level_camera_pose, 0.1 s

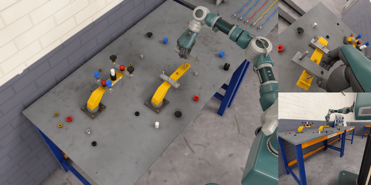R 233 1100 1025, 0 100 0, -66 0 -75, 21, tips 15 28 124, 24 64 125, 6 63 125, -10 43 56, -22 42 51. Base. Camera 2155, -1 82 58, 100 2 0
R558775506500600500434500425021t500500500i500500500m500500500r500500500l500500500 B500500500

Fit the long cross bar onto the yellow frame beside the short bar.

R559779506500600500435500424006t502519494i498490497m500490496
